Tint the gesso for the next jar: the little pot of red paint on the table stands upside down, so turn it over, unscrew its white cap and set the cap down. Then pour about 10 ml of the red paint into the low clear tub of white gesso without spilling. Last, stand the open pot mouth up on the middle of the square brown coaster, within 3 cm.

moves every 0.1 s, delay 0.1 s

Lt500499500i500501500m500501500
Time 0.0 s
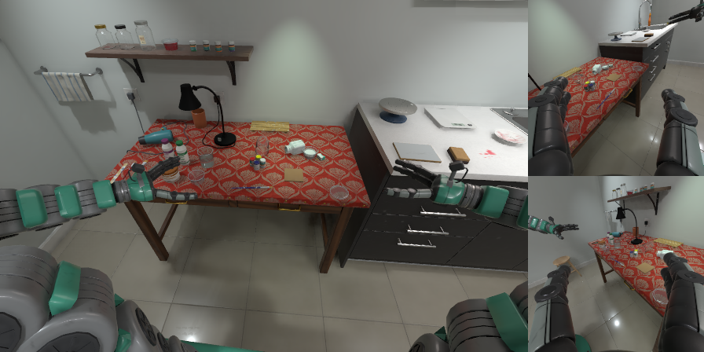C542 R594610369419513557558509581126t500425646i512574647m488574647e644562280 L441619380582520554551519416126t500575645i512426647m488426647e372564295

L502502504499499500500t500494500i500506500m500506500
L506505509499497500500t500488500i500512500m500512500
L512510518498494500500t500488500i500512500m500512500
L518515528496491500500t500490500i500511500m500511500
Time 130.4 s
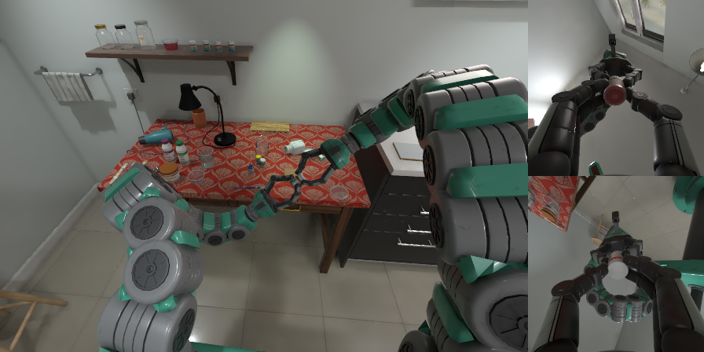C542 R532619381422561485549543424019t500482645i512518646m488519647e576541341 L525624379575437520444455570018t500518644i512483646m488484646e428624362

R502501497503506504500t500522490i500485495m500481493 L501501499497494496500e506510500
R501501498503505504500t500525488i500484494m500479492 L501502499497494496500
R501501498503504503500t500529485i500483493m500478491 L500502499497495496500
R501501498502503502500t500530484i500482493 L500501500498497497500
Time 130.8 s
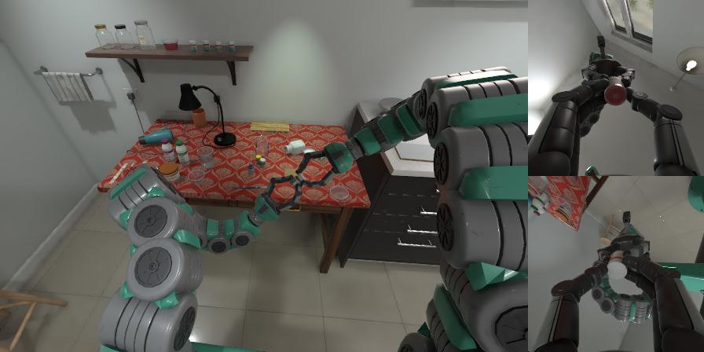C542 R532619380418556493540549423019t500481646i512516645m488518646e578540337 L525624378570434528437462567018t500519645i512483646m488484646e430628362

Rt500528486i500485494m500480492
Rt500530484i500483493m500478491
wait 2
R501500500502499501500 L499501501497500498500
R501500500504498502500 L499500501495502498500
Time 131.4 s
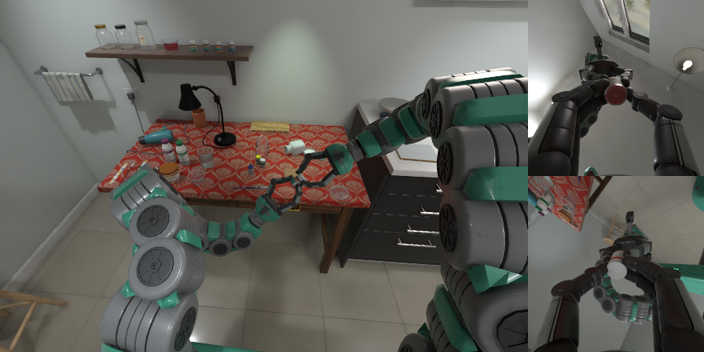C542 R533619380417556495538550423019t500481646i512516645m488518646e579539336 L525624378568433529435463567018t500519645i512484646m488484645e431629361

R501500500505497502500 L499500500495502498500
R501500500505497501500 L499500500496502498500
R501500500504499501500 L499500500497501498500
hold
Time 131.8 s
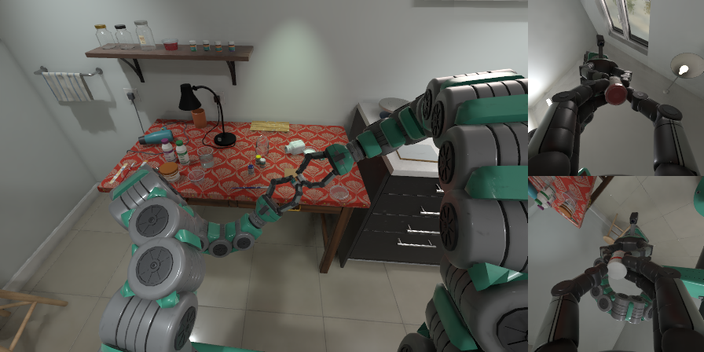C542 R533619380417555495541555427019t500481646i512516645m488518646e580540336 L525625378568434531437468571018t500519645i512484646m488484645e431629361

hold
hold
R501500501502499501500 L499500500497501498500
R501500501504498501500 L499500500496502498500
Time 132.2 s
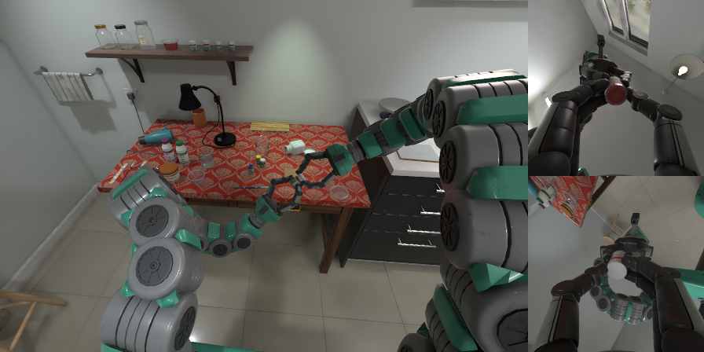C542 R533619380416555496540556428019t500481646i512516645m488518646e580540336 L525624378568433531437469572018t500519645i512484646m488484645e431629361

R501500501505498501500 L499500500495502498500
R501500501504498501500e499501500 L500500500496502498500
L500500500497502498500
R502501500502499501500
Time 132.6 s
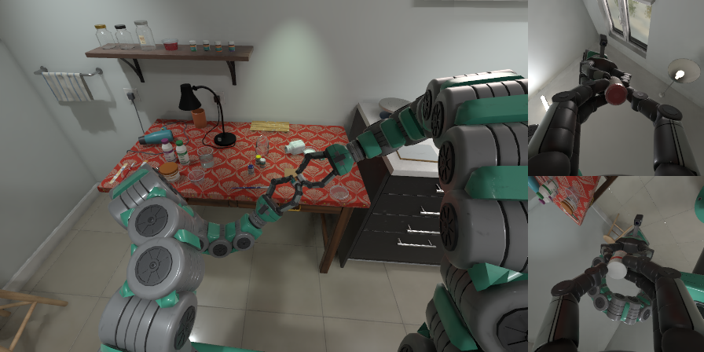C542 R532619380416554495542559431019t500481646i512516645m488518646e580540336 L525625378568434531439473575018t500519645i512484646m488484645e431629361

hold
R501500500
hold
hold
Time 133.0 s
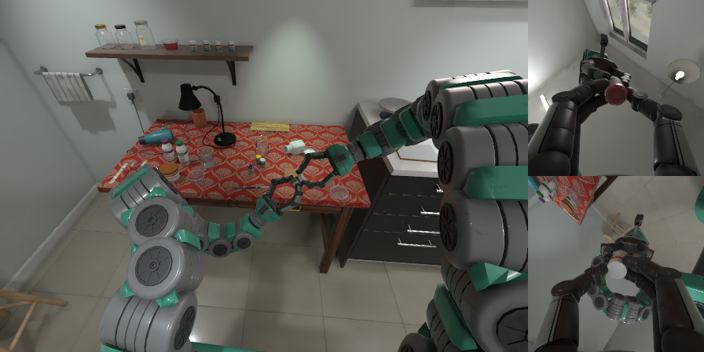C542 R533619380416554495542560432019t500481646i512516645m488517646e580540337 L525625378568434531440473575018t500519645i512484646m488484645e431629361

R501501501503499501500 L499500499497501498500
R501501501504498501500 L499500499496502498500
hold
hold
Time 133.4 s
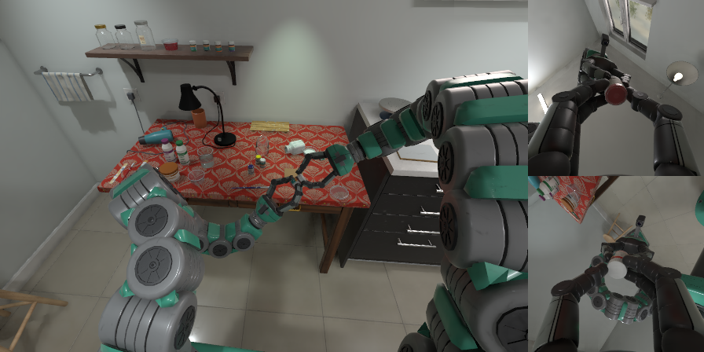C542 R533619380416554495543562434019t500481646i512517645m488517646e580541337 L525625378568434532441476577018t500519645i512484646m488484645e431629361

hold
R501500500503499500500 L499499499497502498500
R501500500505498501500 L499499499496502497500m500520492
R501500501504498501500 L499499500497502498500
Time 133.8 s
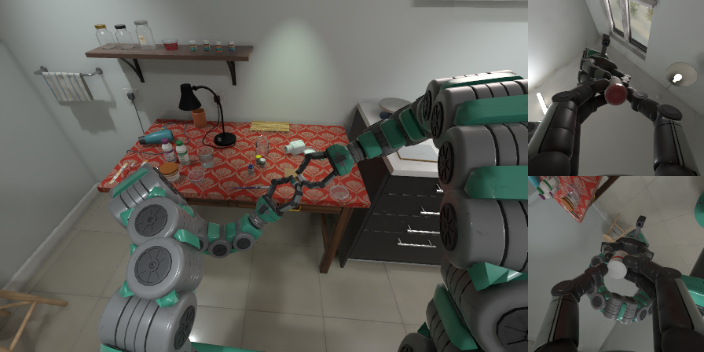C542 R532619380416554495543563435019t500481646i512517645m488517646e580540337 L525625378568434532441477578018t500519645i512484646m488484645e431629361

hold
Rt500531483i500482494m500480492
hold
hold
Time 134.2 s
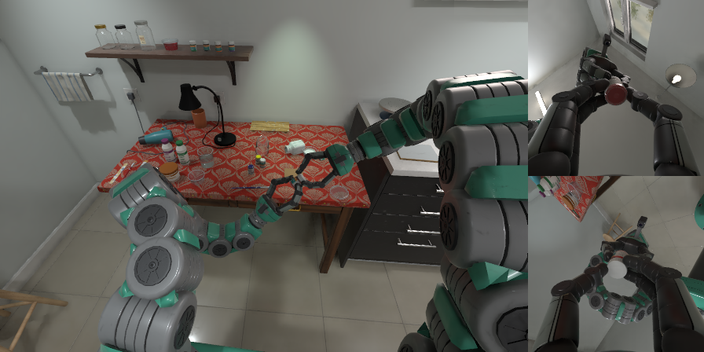C542 R532619380416553495544564436019t500481646i512517645m488517646e580540337 L525625378568434532442478578018t500519645i512484646m488484645e431629362

R501501500503499501500 L499499499497501498500e498504496
R501501501504498501500 L499499499496502498500e497505494
Le498504495
hold
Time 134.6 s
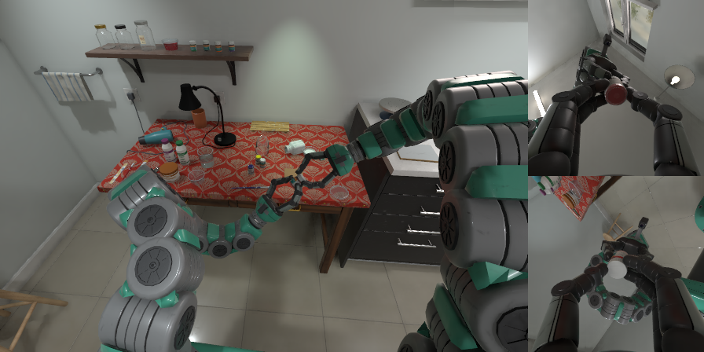C542 R532619380415553495544565438019t500481646i512517645m488517646e581541337 L525625378568434532443480579018t500519645i512484646m488484645e430630360

L500499499498501498500
hold
hold
hold
R502501500503498501500 L499499499497502498500
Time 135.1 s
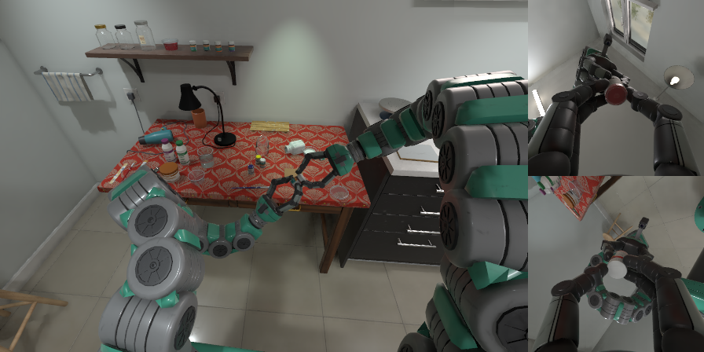C542 R532619380415553495544565438019t500481646i512517645m488517646e581541337 L525625378568434532443480580018t500519645i512484646m488484645e430630360

R502501500504498501500 L499499498496503498500
R502501501504498501500
hold
hold
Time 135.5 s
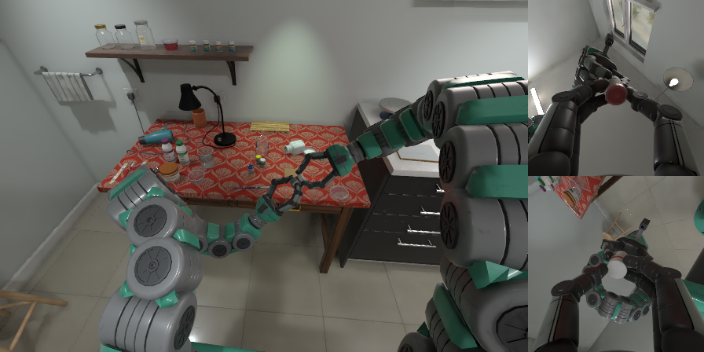C542 R532619380415553495545567441019t500481646i512517646m488517646e581541337 L525625378568435532444482581018t500519645i512483646m488485645e430629360

L500500499
hold
hold
R501500501503499500500 L499499499497502498500
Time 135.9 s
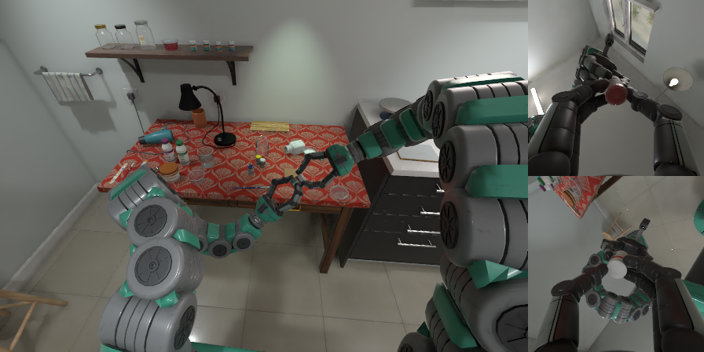C542 R533619380415553495545567441019t500481646i512517646m488517646e581541337 L525625378568435532444482581018t500519645i512483646m488485645e430629360

R501500501504498501500 L499499499496502498500
hold
hold
hold
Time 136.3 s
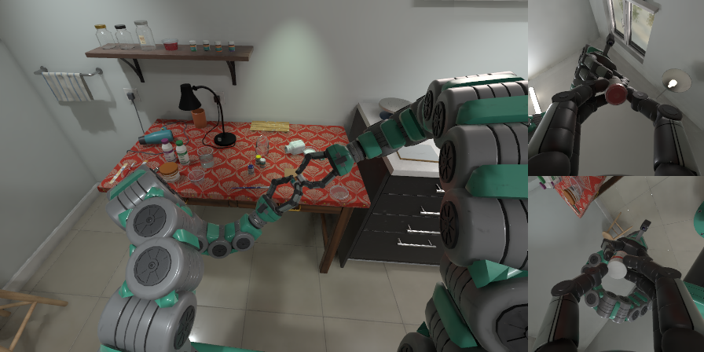C542 R532619380415553495546568442019t500481646i512517646m488518646e581541337 L525624378568435533445484582018t500519645i512483646m488485645e430629360

R502501500504499500500 L500500499497502498500
R502500500504498501500 L500500499496503498500
R501500500503498501500
hold
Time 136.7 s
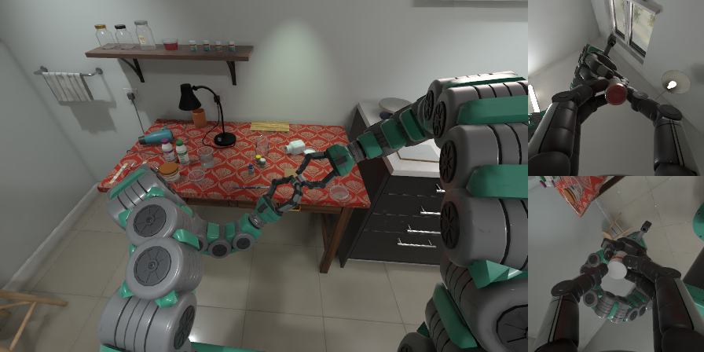C542 R533619380415553495546569444019t500481646i512517646m488518646e581541337 L525624378569435532447485583018t500519645i512483646m488485645e430629361

hold
R501500501504499501500 L499500500497502498500t500472485m500519493
R501500501505498501500 L499500500496502498500
L500500499496502498500
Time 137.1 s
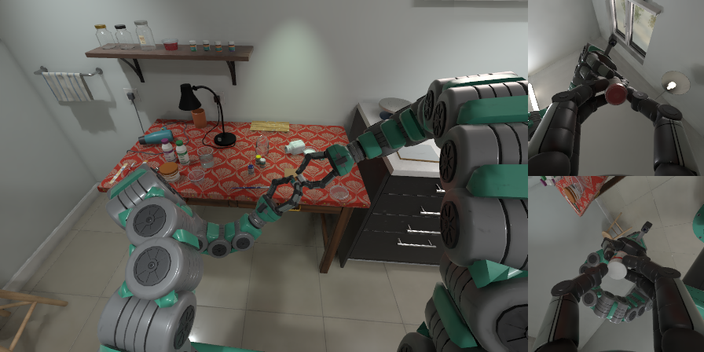C542 R533619380415553495547570446019t500481646i512516645m488518646e581541337 L525624378569435532448486584018t500519645i512483646m488485645e430629361

hold
hold
hold
R501501501503498501500 L499500500497501498500
R501501501504498501500t500531482i500484494m500479493 L499500499496502498500
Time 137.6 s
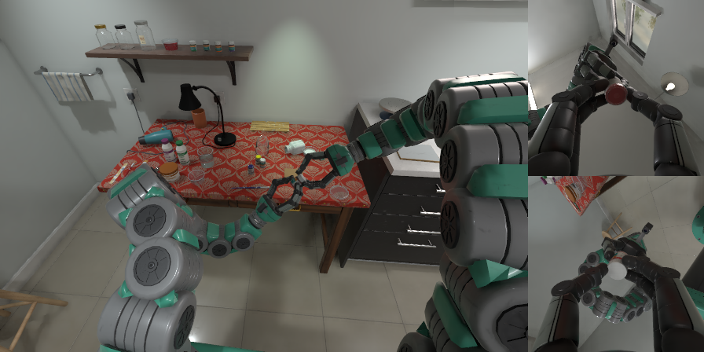C542 R533619380415553495547570447019t500481646i512516645m488518646e581541337 L525624378569435532448488585018t500519645i512483646m488485646e430629361

R501500500504498501500
L499499499
R501500501
hold
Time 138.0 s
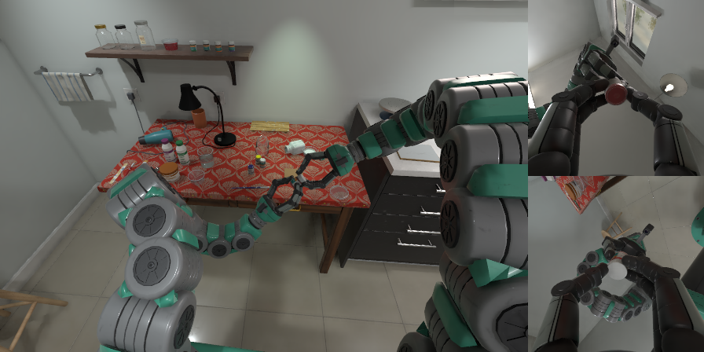C542 R533619380415553494548572449019t500482646i512516645m488519646e582541337 L525624378569435533449489585018t500519645i512483646m488485646e430629361

hold
hold
R501501501503499501500 L499500500496502498500
R501501501504498501500
R501500500504498501500 L499499499496502498500
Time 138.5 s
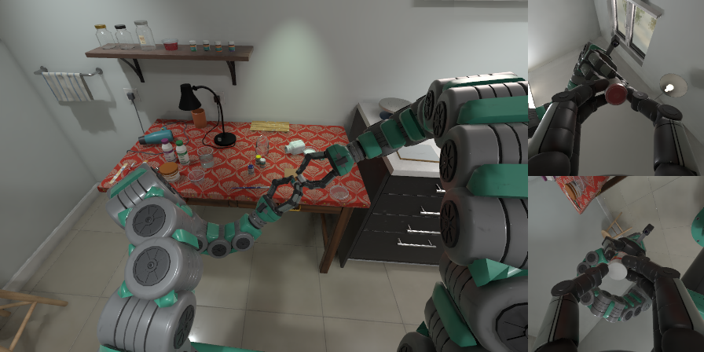C542 R532619380415552494548572450019t500482646i512516645m488519647e582541338 L525625378569435533450490586018t500519645i512483646m488485646e430629361

hold
hold
hold
R501501501503499501500 L500500499497501498500
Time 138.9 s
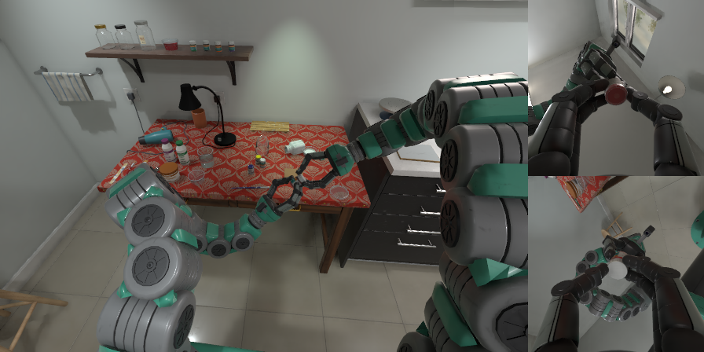C542 R532619380415552494548573451019t500482645i512517646m488518647e582541337 L525624378569435533451492587018t500519645i512483646m488485646e430628361

R501501501504498501500 L500500499496502498500
hold
L499499499
L499499499498501498500
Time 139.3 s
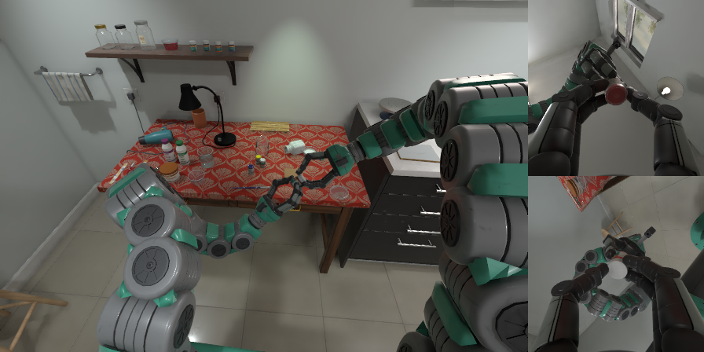C542 R533619380415552494548574453019t500482645i512517646m488518647e582541338 L525625378569436533452494587018t500519645i512483646m488485646e430628361

hold
hold
R502501501504499501500 L500499499497502498500
R502501501505498501500 L500499499496502498500
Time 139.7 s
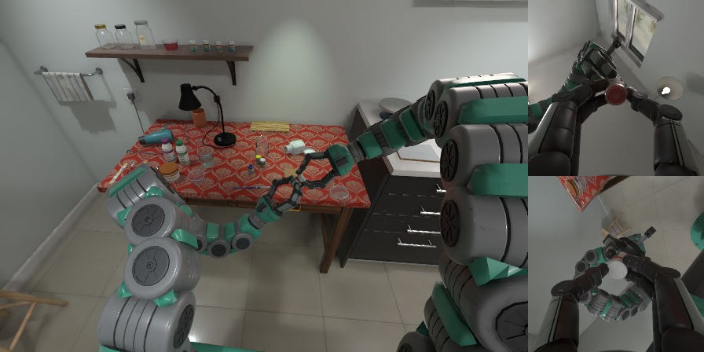C542 R533619380415552494548575454019t500482645i512517646m488518647e582541338 L525625378569436533452494588018t500519645i512483646m488485646e430628361

hold
hold
hold
R501501501504498501500i500482492 L499499499497502498500e498504496
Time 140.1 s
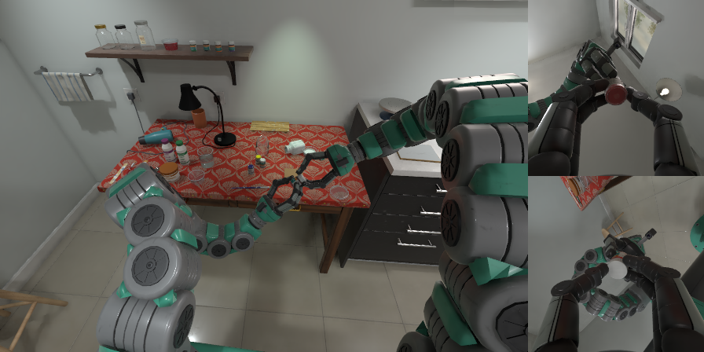C542 R533619380415552494548575455019t500482645i512517646m488518646e583541338 L525625378569436534453495588018t500519645i512483646m488485646e430628361

R501501501505497501500 L499499499496503497500e496505494
hold
hold
hold
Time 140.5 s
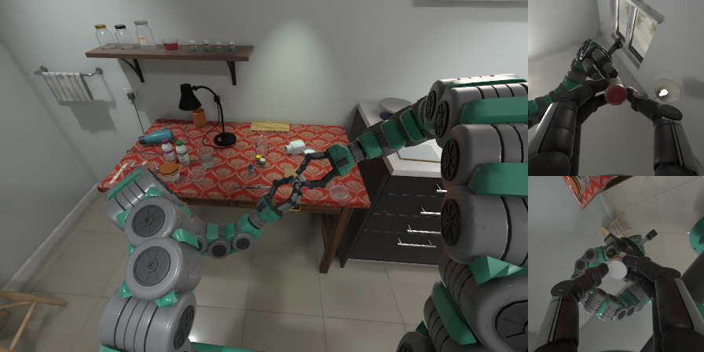C542 R533619380414551494549577458019t500482645i512517646m488518646e583542338 L525624378569436534454497589018t500519645i512483646m488485646e429629360

R501501500504499500500 L499499499496502498500
R501501500505498500500 L499499499496503498500
R501501501
L500499499497502498500
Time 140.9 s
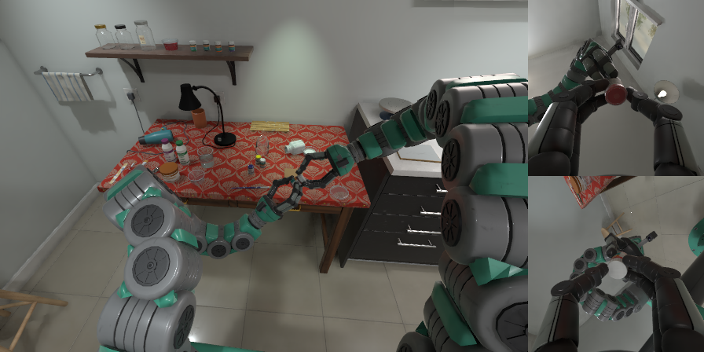C542 R532619380415552494549577460019t500481645i512517646m488518646e583541337 L525625378569436534456499590018t500519645i512483646m488485646e429629360

R502501501502499501500
hold
hold
hold
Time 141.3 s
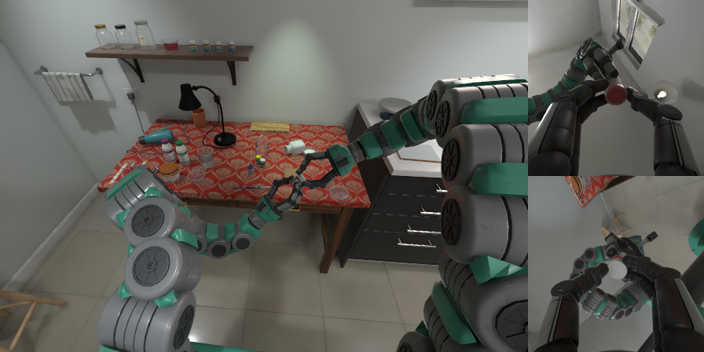C542 R533619380414551494549577460019t500481645i512517646m488518646e583542338 L525624378569436534456500590018t500519645i512483646m488485646e429629360

R501501501505497500500 L499499499496503498500
R501501501507496501500 L499499499494504497500
hold
R501501500 L500500499497502498500
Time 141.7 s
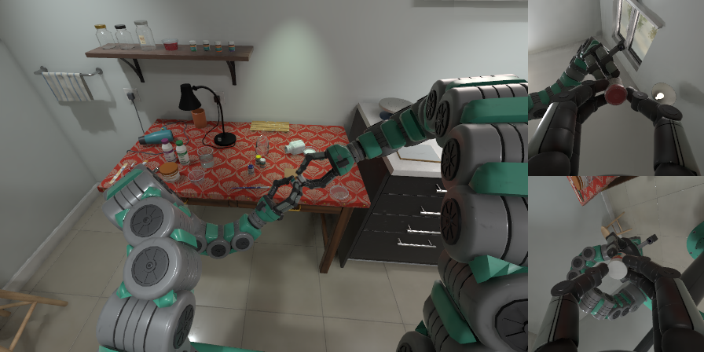C542 R533619380414551493550579465019t500482645i512517646m488518647e583542338 L525624378569436534459504591018t500519645i512483646m488485646e429629360

R501500500502499500500
Ri500482493m500477491
hold
hold
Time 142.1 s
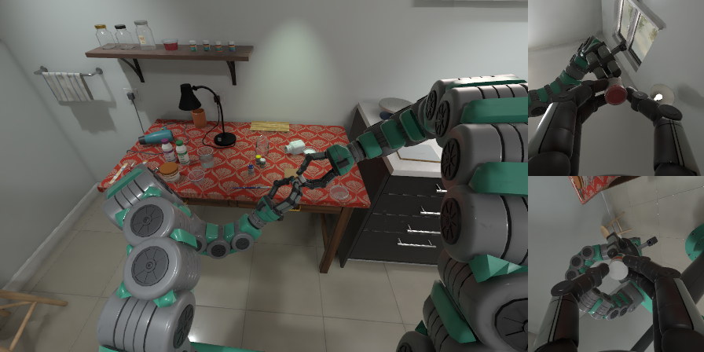C542 R533619380414551493550580467019t500483645i512517646m488520647e583542338 L525624378569436534460505592018t500519645i512483646m488485646e429629360

R500500500503498501500 L499500500497502499500
R500500500506497501500 L499500500495504498500
hold
hold
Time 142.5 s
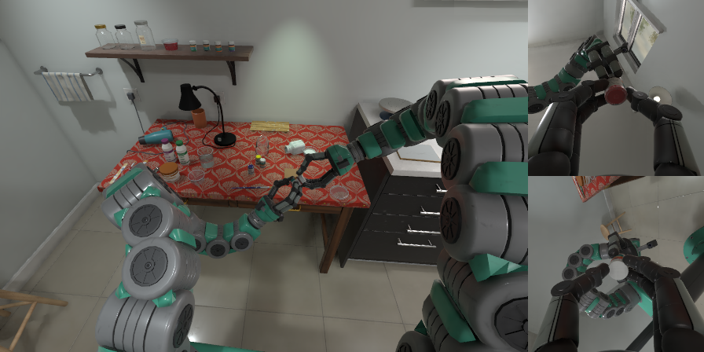C542 R533619380414551493551581472019t500483645i512517646m488520647e584542339 L525624378570437534464509593018t500519645i512483646m488485646e429628360

hold
R501497499504496499500 L500498500497503498500e497501496
R500494499507493498500 L500495500495507496500e497498497
R499490498508491495500 L500491499495510495500e500495500
